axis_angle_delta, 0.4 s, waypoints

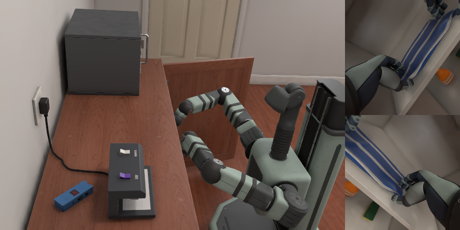R 542 -359 459, 23 2 -97, 97 -1 23, 30, tips 13 18 105, 17 61 106, 4 61 105, -11 61 102. L 540 -173 457, 22 -5 -97, -95 20 -22, 31, tips 13 -18 105, 17 -61 105, 3 -61 105, -10 -61 102. Camera 657 1103 1512, -13 -85 -51, -99 11 8

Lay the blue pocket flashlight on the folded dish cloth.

right position: -3.6 0.3 3.7; rotation: -0.25 0.96 -0.09 5.0; thumb: 0.0 0.0 0.0; index: 0.0 0.1 -0.1; middle: 0.0 0.0 0.0; ring: 0.0 0.0 0.0
left position: -3.6 0.6 4.3; rotation: -0.11 0.34 -0.94 1.6; gripper: 3.1; thumb: 0.0 0.0 0.0; index: 0.0 -0.1 0.0; middle: 0.0 0.0 0.0; ring: 0.0 0.0 0.0
